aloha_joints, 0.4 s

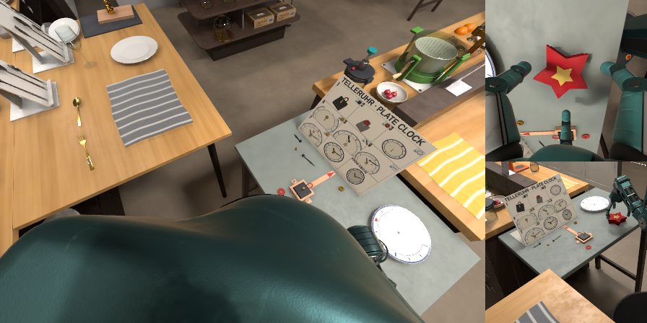R joints 55 -2 123 -13 -82 -163, 252 -290 68, 1 -1 -100, -27 96 -2, 121, tips 0 -69 153, 59 34 153, -60 34 152. Torso joints 751. Base. Camera 89 25 777, 44 18 -88, 38 -93 0
[0.964, -0.034, 2.146, -0.219, -1.430, -2.849, 0.82, 0.000, -0.069, 0.153, 0.059, 0.034, 0.153, -0.060, 0.034, 0.152, 0.751, 0.000, 0.000, 0.000]

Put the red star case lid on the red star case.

[0.972, 0.063, 2.295, -0.213, -1.671, -2.908, 0.83, 0.000, -0.070, 0.152, 0.060, 0.035, 0.153, -0.060, 0.035, 0.152, 0.751, 0.000, 0.000, 0.000]
